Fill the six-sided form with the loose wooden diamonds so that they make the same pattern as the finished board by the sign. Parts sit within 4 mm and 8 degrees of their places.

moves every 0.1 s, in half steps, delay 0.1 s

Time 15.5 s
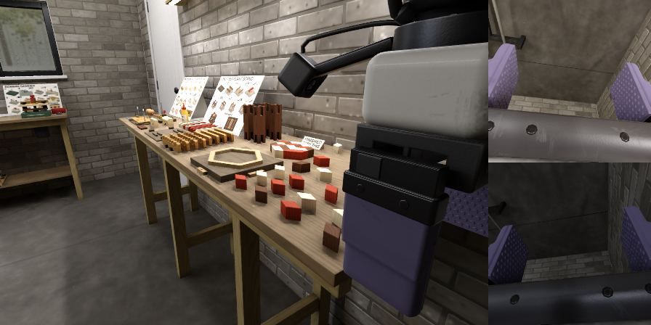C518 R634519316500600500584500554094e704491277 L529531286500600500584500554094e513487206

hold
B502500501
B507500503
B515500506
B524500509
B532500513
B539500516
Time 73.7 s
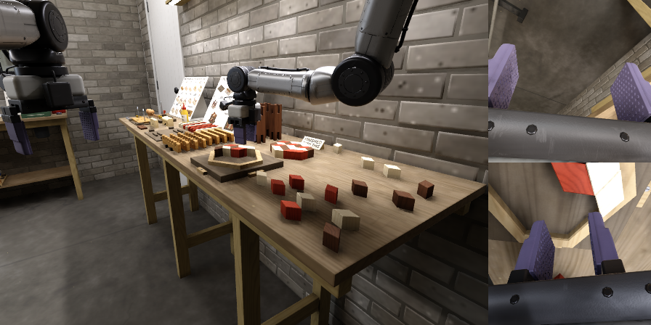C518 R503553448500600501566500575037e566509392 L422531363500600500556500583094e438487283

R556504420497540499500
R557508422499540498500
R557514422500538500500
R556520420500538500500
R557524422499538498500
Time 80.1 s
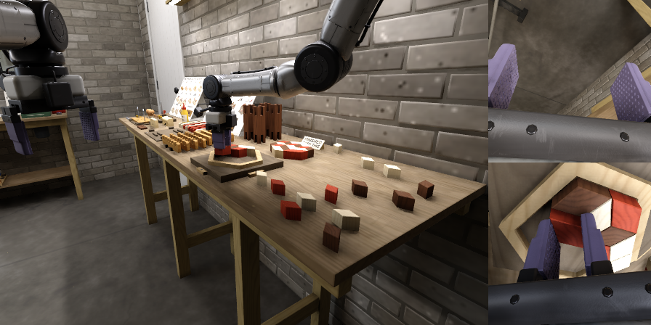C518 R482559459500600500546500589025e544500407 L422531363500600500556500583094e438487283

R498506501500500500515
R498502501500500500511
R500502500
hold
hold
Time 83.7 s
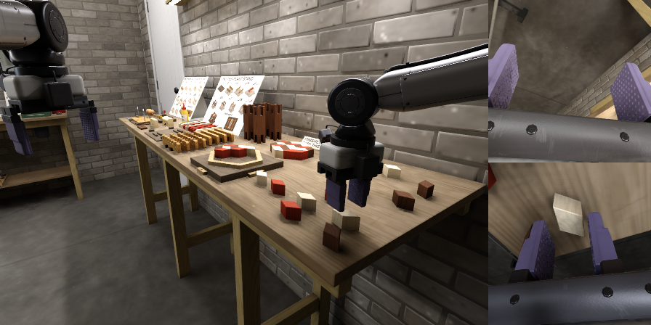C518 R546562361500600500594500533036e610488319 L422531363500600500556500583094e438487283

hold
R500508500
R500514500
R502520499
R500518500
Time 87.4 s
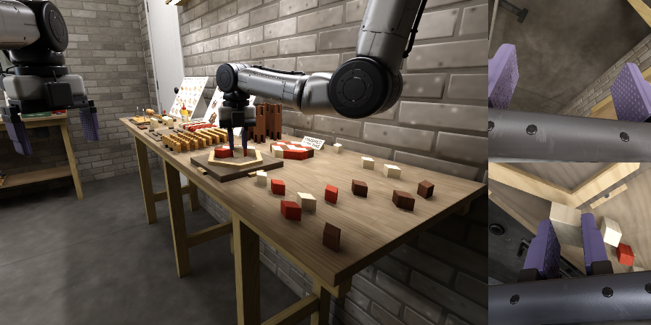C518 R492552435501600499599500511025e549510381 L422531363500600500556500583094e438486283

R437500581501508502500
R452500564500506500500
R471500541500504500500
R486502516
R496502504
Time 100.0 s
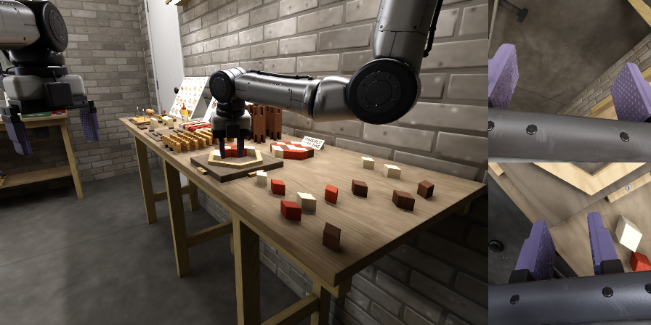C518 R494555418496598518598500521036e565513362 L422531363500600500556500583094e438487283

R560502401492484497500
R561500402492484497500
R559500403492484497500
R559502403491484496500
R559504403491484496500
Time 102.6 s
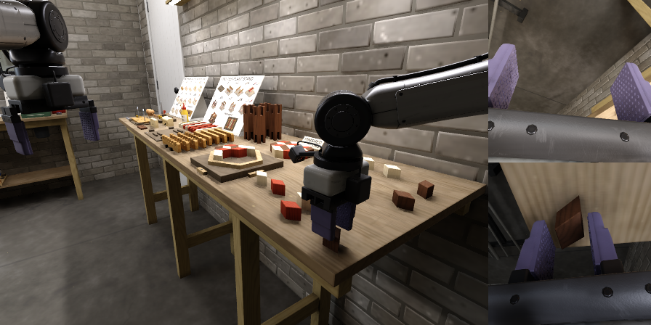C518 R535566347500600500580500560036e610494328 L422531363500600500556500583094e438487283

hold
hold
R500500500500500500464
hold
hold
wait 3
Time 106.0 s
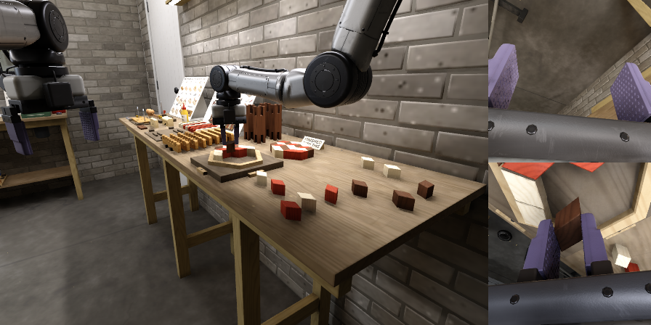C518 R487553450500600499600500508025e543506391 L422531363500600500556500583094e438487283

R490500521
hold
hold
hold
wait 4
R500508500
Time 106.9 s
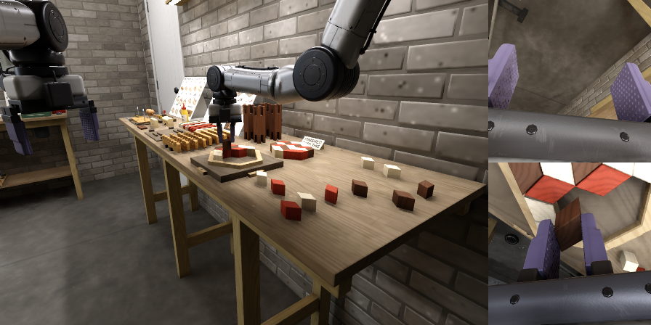C518 R486553452500600500600500505025e542505393 L422531363500600500556500583094e438487283

R500514500
R498518501
R497518504
R496518506
R498518505
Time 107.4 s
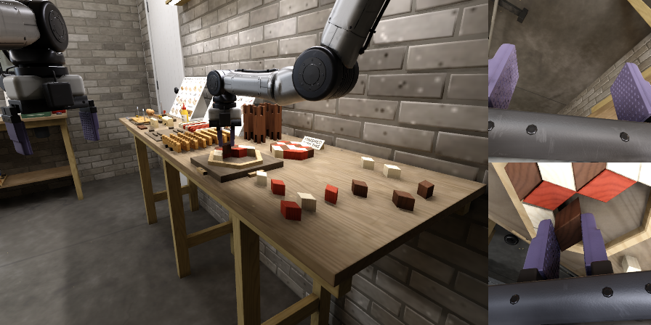C518 R485556453500600500600500505025e541505393 L422531363500600500556500583094e438487283

R497516504
R498514501
R496510502
R499506503500502500515
R500502500500502500511
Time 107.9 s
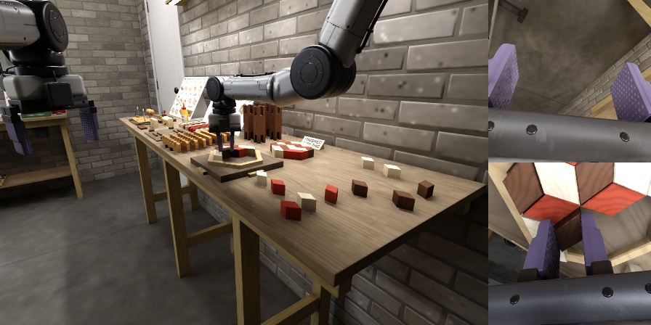C518 R485560453500600500600500505025e540504394 L422531363500600500556500583094e438487283

R500500500
hold
hold
hold
hold
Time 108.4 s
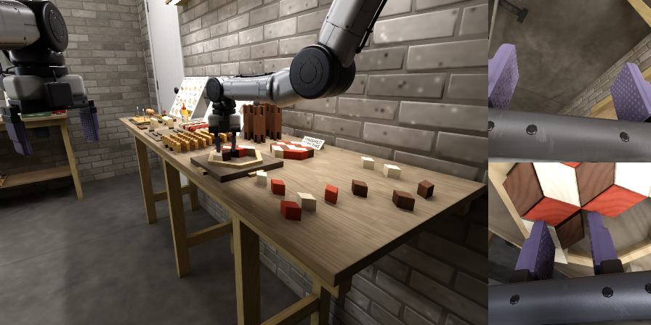C518 R485560453500600500600500505036e540504394 L422531363500600500556500583094e438487283

R500498500
R502492499
R505486493
R512482483500502500500
R527484460500504500500
R544492436500506500500e552528443
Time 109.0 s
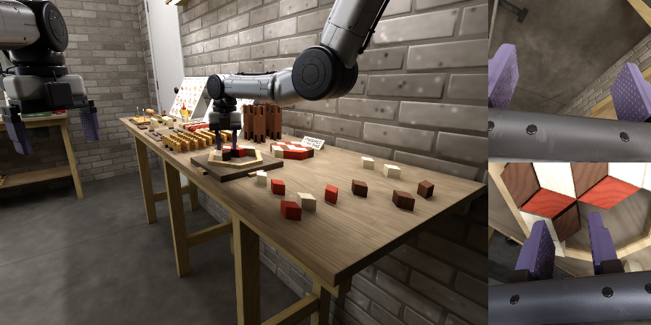C518 R486557451500600500600500504036e543507390 L422531363500600500556500583094e438487283

R556506416500506500500
R562514409500506500500
R564516405500506500500
R565518407500506500500
R560518414499506498500
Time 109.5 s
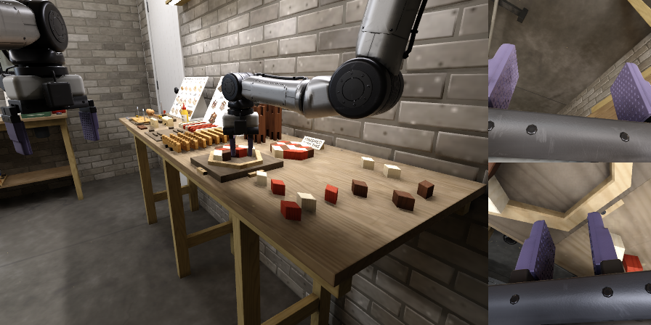C518 R501559429500600501600500498036e560513368 L422531363500600500556500583094e438487283

R552516425499506498500
R534510447
R521506470500502500500
R506502490
hold
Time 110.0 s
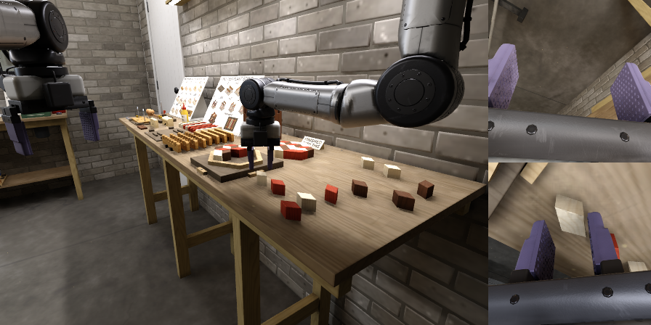C518 R510561415500600501600500495036e568512356 L422531363500600500556500583094e438487283

hold
hold
R500500500
R500502500
R500508500
R500514500
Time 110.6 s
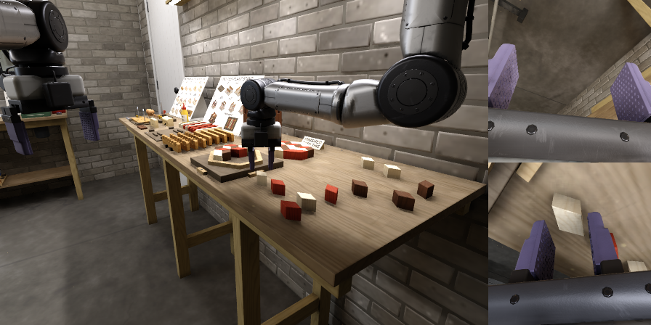C518 R510562415500600500600500495036e568512357 L422531363500600500556500583094e438487283

R502518499
R502518499
R500516500
R500510500
hold
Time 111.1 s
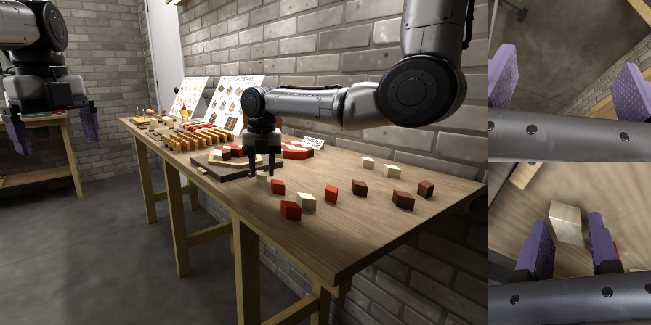C518 R510566415500600500600500495036e568513357 L422531363500600500556500583094e438487283

hold
R500500500500500500464
hold
hold
hold
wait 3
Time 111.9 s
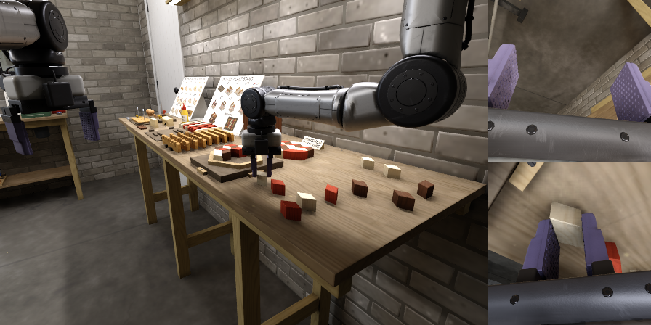C518 R510566415500600500600500495025e568513357 L422531363500600500556500583094e438487283

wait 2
R498490501
R496474504
R488448521500498500500
R479434544500496500500
R465440573500494500500
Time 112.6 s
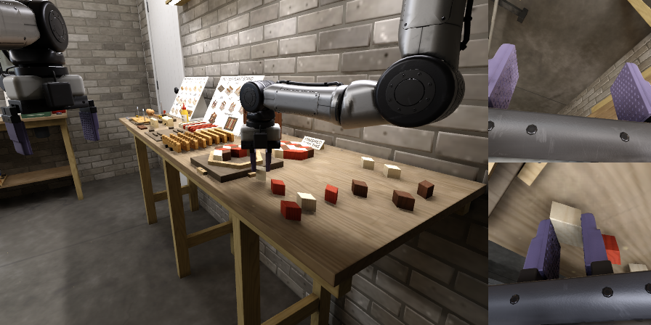C518 R509559417500600501600500496025e565513360 L422531363500600500556500583094e438487283

R454462592498494501500
R448484602498492501500
R449496604500492500500
R452500596502494499500
R458500586502494499500
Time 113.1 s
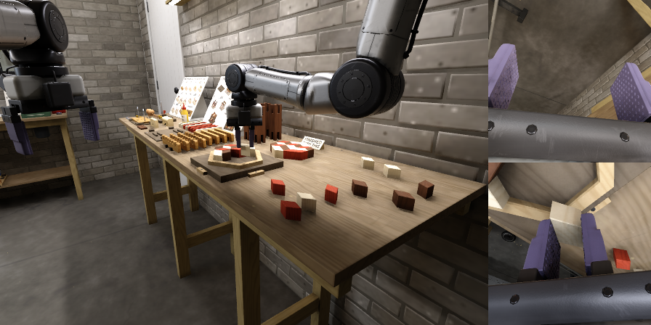C518 R499553439500600499600500502025e554511379 L422531363500600500556500583094e438487283

R471502559
R483502533501496502500
R494502510
R499500503
hold
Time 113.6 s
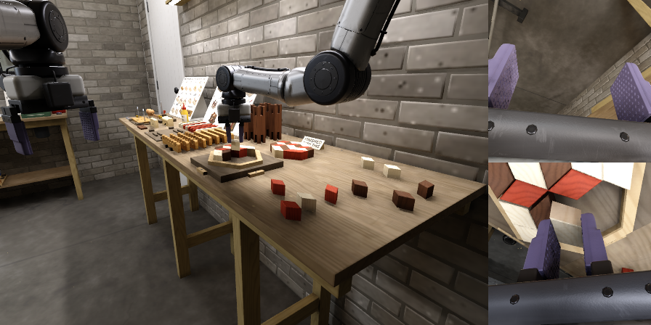C518 R492553452500600500600500505025e547507391 L422531363500600500556500583094e438487283

hold
R500506500
R498512501
R497516504
R496516506
R498518505
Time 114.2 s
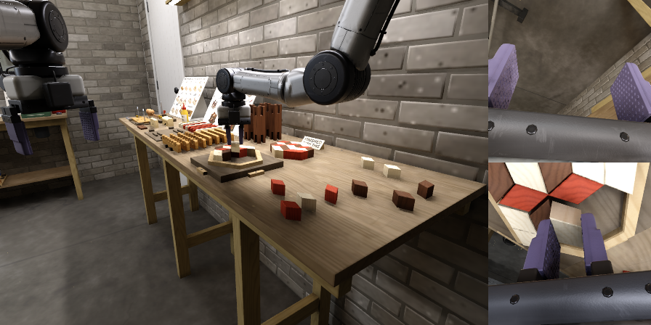C518 R492555453500600500600500505025e546507392 L422531363500600500556500583094e438487283

R497518504
R499518503
R497514504
R499510503
R498506501500500500514
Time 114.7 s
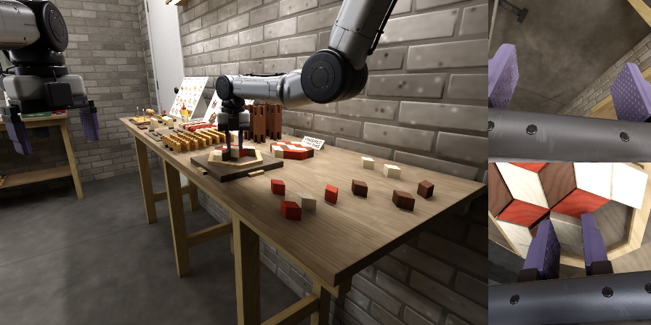C518 R491559454500600500600500505025e545506393 L422531363500600500556500583094e438487283

R500504500500500500512
hold
hold
hold
hold
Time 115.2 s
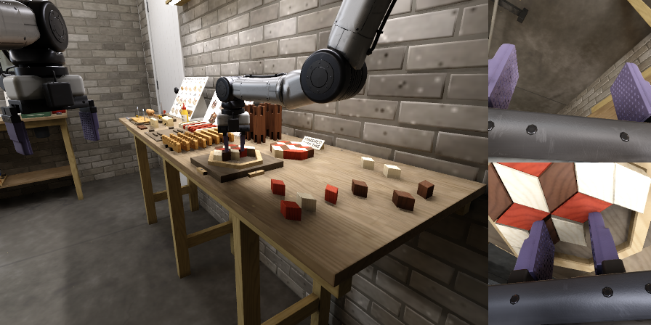C518 R491560454500600500600500505037e545506393 L422531363500600500556500583094e438487283

hold
R502494499
R505488497
R521476487
R542466477
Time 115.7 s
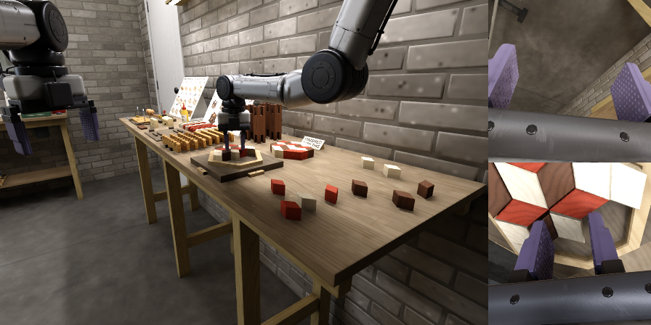C518 R493557453500600500600500505037e547507392 L422531363500600500556500583094e438487283

R571470462
R590482453
R602494444
R606498443e597514440
R605500441
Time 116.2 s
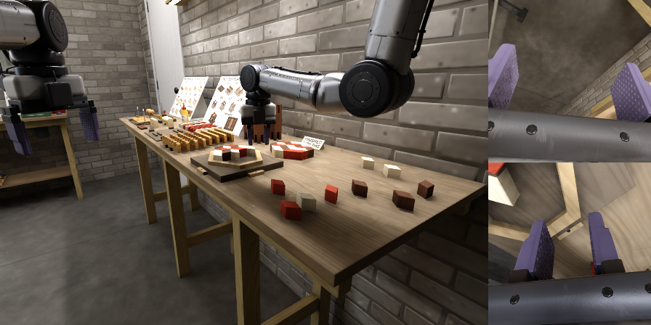C518 R515553441500600500600500505037e567512378 L422531363500600500556500583094e438487283

R606502443
R604502444
R602502444
R602502444
R603502442499498498500
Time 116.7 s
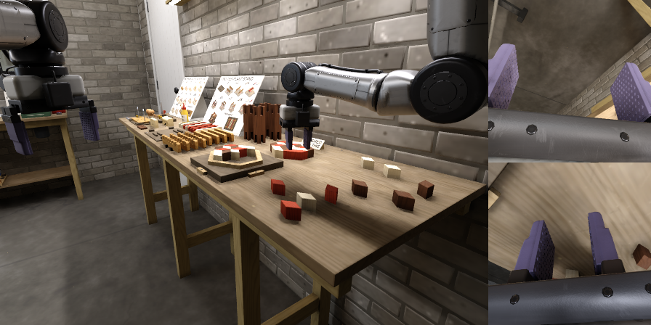C518 R541553426500600500600500505037e589510360 L422531363500600500556500583094e438487283

R604500444
R604500444
R602500444
R604500444
R604500444
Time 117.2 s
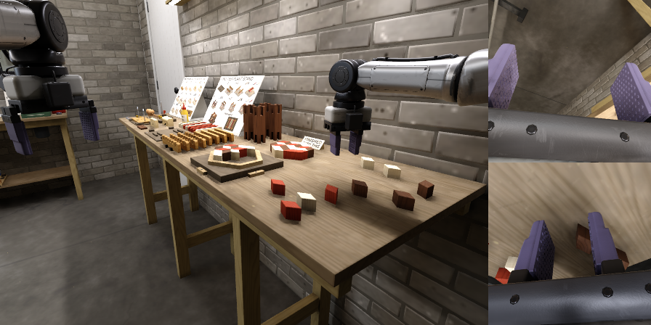C518 R567553411500600500600500506037e609500341 L422531363500600500556500583094e438487283

R602502444
R602506444
R602512444
R597528447500498500500
R585542455
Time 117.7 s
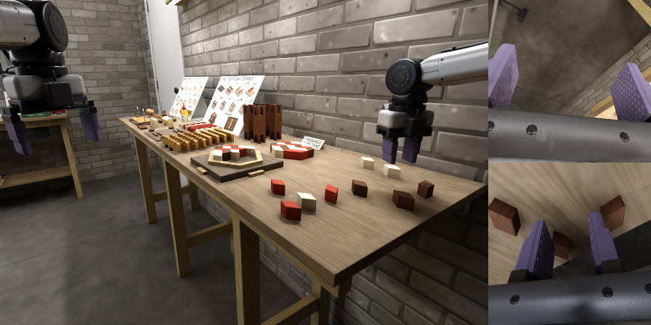C518 R591555398500600500600500506037e621486327 L422531363500600500556500583094e438487283

R560538468
R533524481
R513512494
hold
R498500501
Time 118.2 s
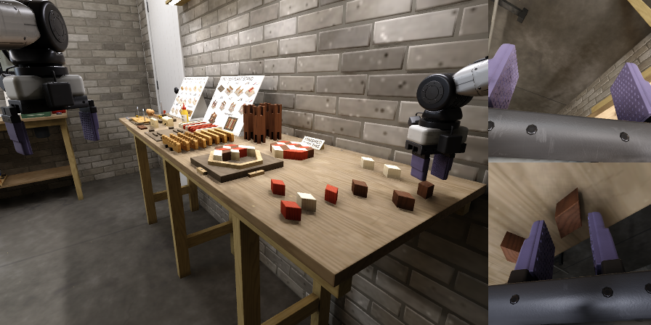C518 R601562391500600500600500507037e625479322 L422531363500600500556500583094e438487283

hold
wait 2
R500508500500502500500
R500514500
R499520498500504500500
R500520500
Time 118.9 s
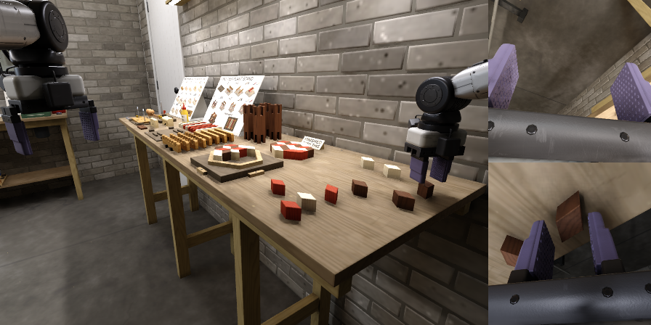C518 R601564391500600500600500505037e624480322 L422531363500600500556500583094e438487283

R500516500
R500508500
R500504500
hold
hold
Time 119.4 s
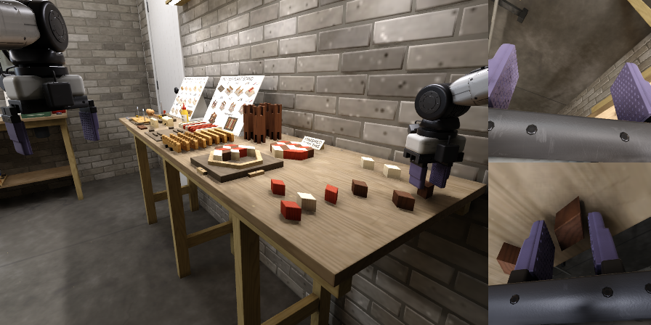C518 R601566391500600500600500505037e623481323 L422531363500600500556500583094e438487283

R500498500500500500464
hold
hold
hold
hold
hold
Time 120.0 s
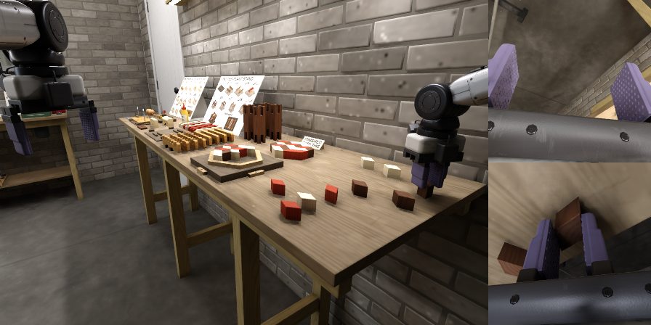C518 R601566391500600500600500505025e623481323 L422531363500600500556500583094e438487283

hold
R500490500
R495476503
R479450513
R460432522
R437438539
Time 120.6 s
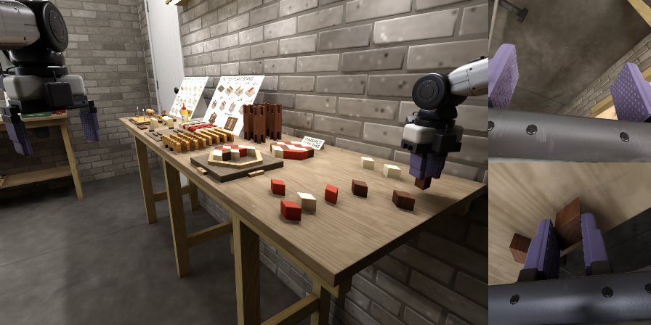C518 R597557394500600500600500505025e624481323 L422531363500600500556500583094e438487283

R417460548
R403482556
R401494556
R403500556
R405500556
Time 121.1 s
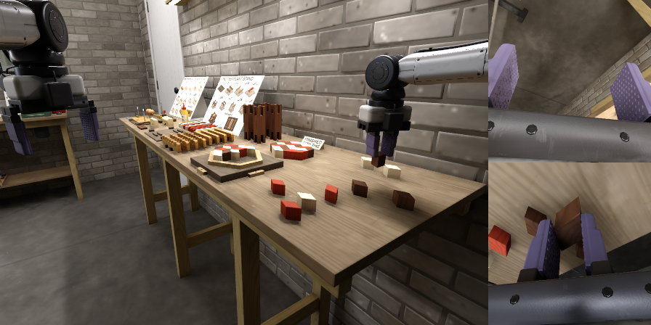C518 R574552407500600500600500505025e614495337 L422531363500600500556500583094e438487283

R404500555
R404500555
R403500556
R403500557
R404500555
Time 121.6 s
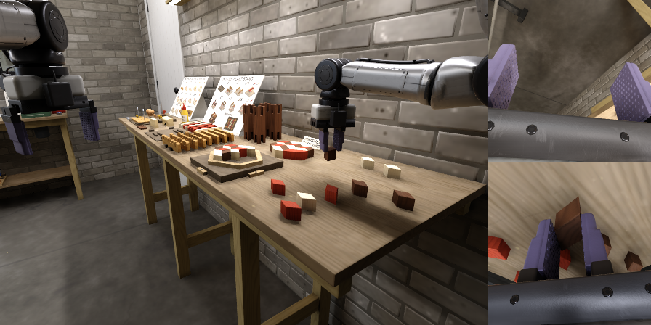C518 R550552422500600500600500505025e597508356 L422531363500600500556500583094e438487283

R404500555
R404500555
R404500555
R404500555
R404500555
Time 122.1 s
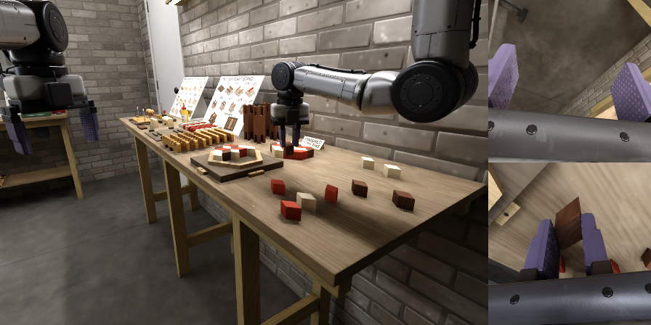C518 R526552437500600500600500505025e577512373 L422531363500600500556500583094e438487283

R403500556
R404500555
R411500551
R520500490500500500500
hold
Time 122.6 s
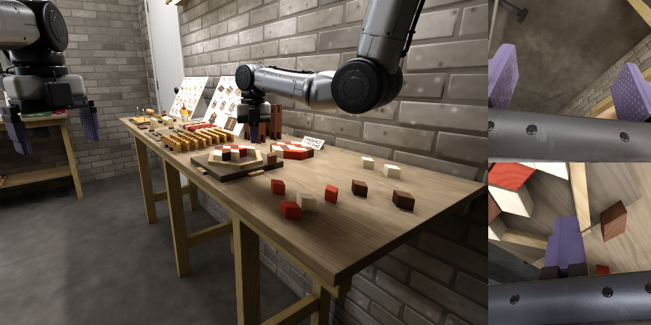C518 R507552448500600500600500505000e561511385 L421530364500600500556500583094e438487283

hold
hold
hold
R510504493500500500536
R512506492500498500500
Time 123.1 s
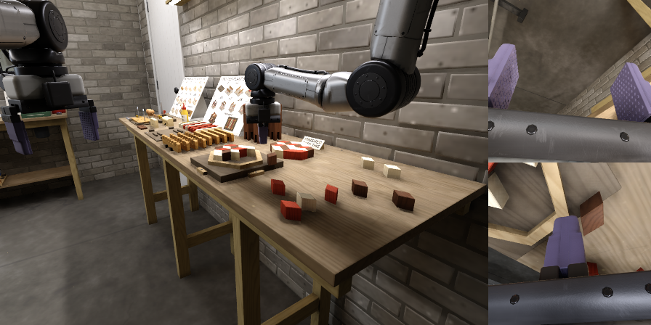C518 R514553444500600500600500505000e566512382 L422531363500600500556500583094e438487283

R516512487
R524516486500496500500
R521516485
R515510490
hold
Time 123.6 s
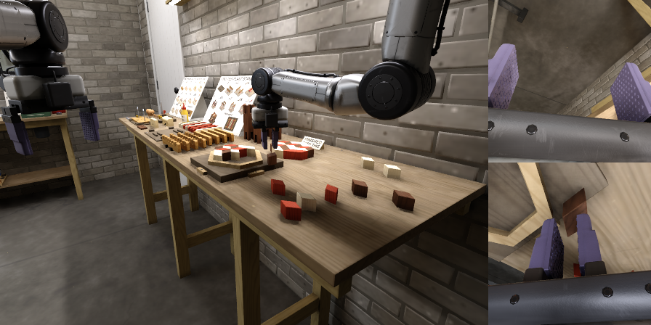C518 R518556441500600500600500507027e570512378 L422531363500600500556500583094e438487283

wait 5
R501500502
hold
hold
hold
R502508499
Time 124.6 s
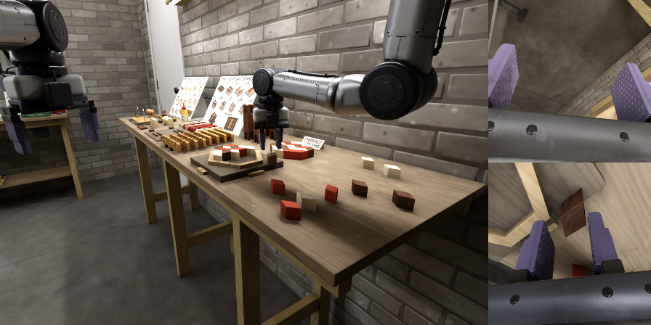C518 R518556441500600500600500507036e570512378 L422531363500600500556500583094e438487283

R505516497
R505522497500502500500
R505524497
R502518499
R500512500
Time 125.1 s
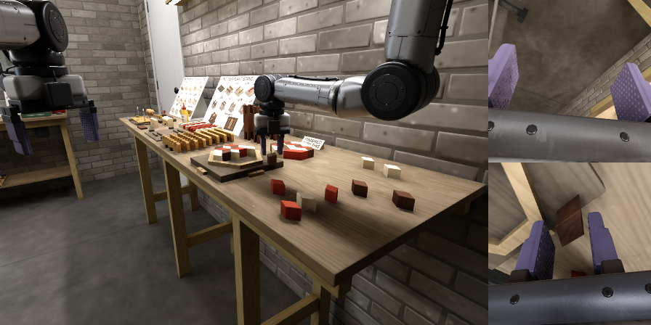C518 R519561440500600500600500506036e571512377 L422531363500600500556500583094e438487283

hold
hold
hold
R500500500500500500464
hold
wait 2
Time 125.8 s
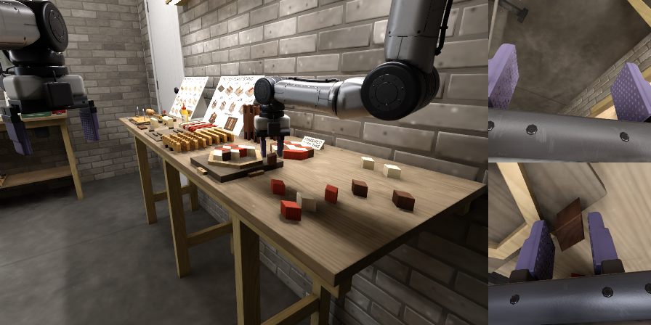C518 R519561441500600500600500506032e571512377 L422531363500600500556500583094e438487283

hold
hold
R500496500
R500488500
R500476500
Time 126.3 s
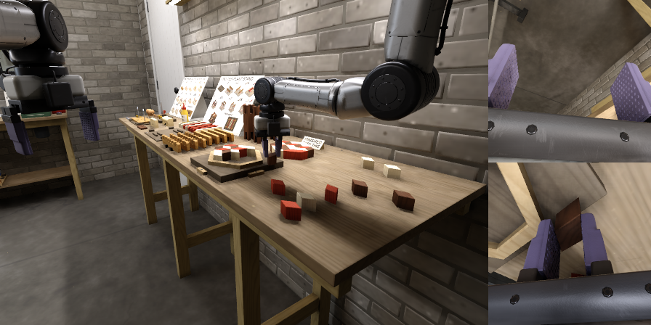C518 R519561441500600500600500506025e571512377 L422531363500600500556500583094e438487283

R502460499
R479458513
R442470536
R407484556500502500500
R398494560
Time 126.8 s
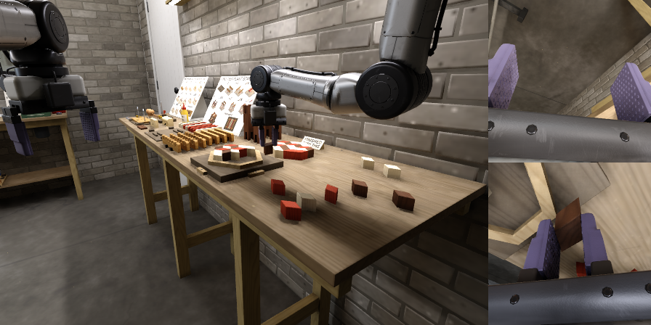C518 R512553445500600500600500506025e562511385 L422531363500600500556500583094e438487283

R420498547
R460500522
R491500504
hold
hold
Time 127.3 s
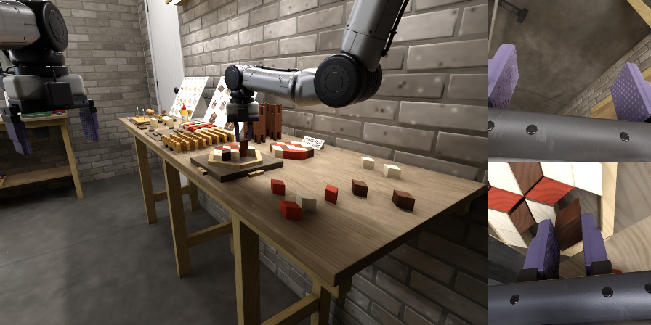C518 R499552453500600500600500505025e553508391 L422531363500600500556500583094e438487283

R500506500
R500514500
R499518503
R496518506
R496518506
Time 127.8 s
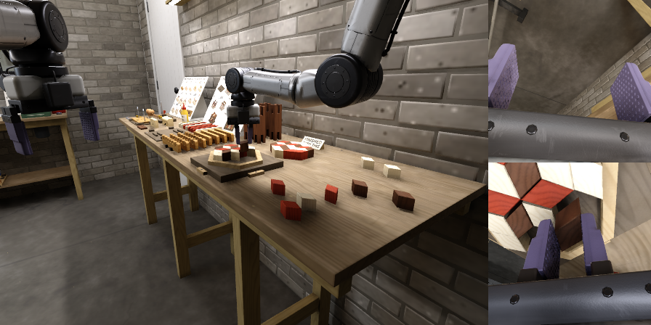C518 R499555453500600500600500505025e552508392 L422531363500600500556500583094e438487283

R497518504
R499518503
R499514503
R499510503
R498506501500500500515
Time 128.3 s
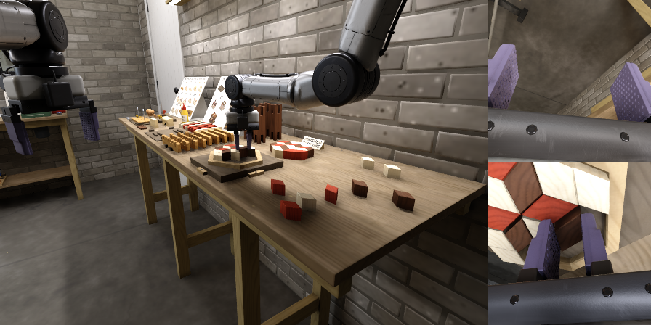C518 R498559454500600500600500505025e551508393 L422531363500600500556500583094e438487283

R500504500500500500511
hold
hold
hold
R500496500
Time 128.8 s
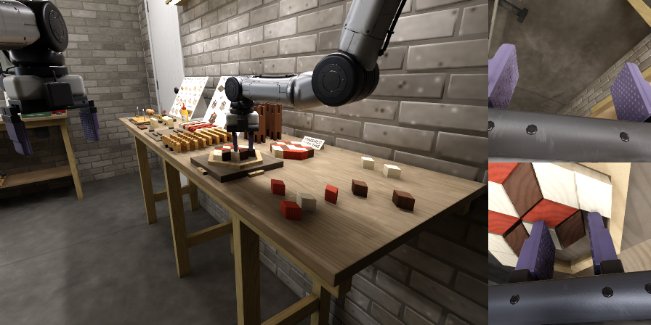C518 R498560454500600500600500505036e551508393 L422531363500600500556500583094e438487283

R502492499
R508486498
R519482497500502500500
R548482494500504500500
R577488488500506500500
